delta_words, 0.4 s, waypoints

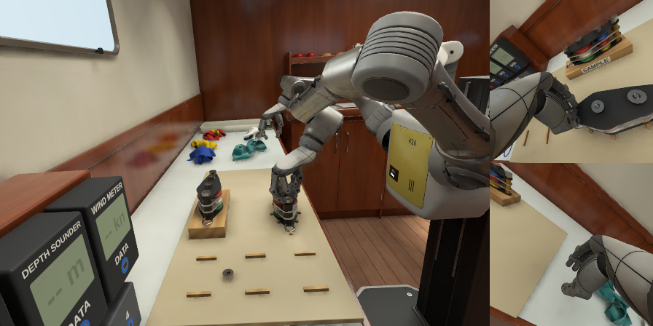R 104 294 1242, 0 100 0, -100 0 1, 35, tips 14 25 134, 26 76 135, 7 76 135, -11 44 71. L 100 351 722, 1 100 -1, 95 -1 31, 17, tips 16 -33 134, 25 -65 134, 6 -68 134, -11 -46 60. Base. Camera 1269, -2 32 95, 100 6 0

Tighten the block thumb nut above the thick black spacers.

R right 0 close 1t500500500i500500500m500500500r500500500 L down 1 near 1 cw 50 close 15t501487496i499503499m500505498r500501501 B500500500
